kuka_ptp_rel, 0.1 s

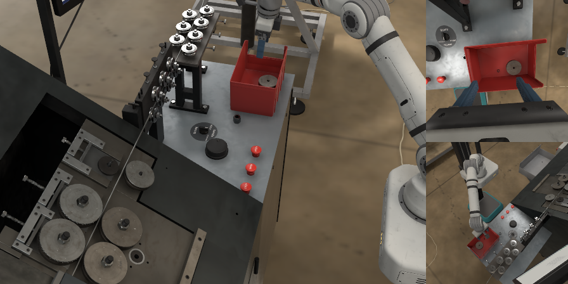R joints 42 51 58 3 68 -42, 594 -462 215, 6 0 -100, -1 -100 0, 80. Torso joints 580. Camera 353 1171 1389, 17 -70 -70, -97 -24 0

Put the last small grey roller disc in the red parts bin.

PTP_REL {A1 -1.63, A2 -2.33, A3 3.83, A4 0.59, A5 -2.31, A6 1.30}
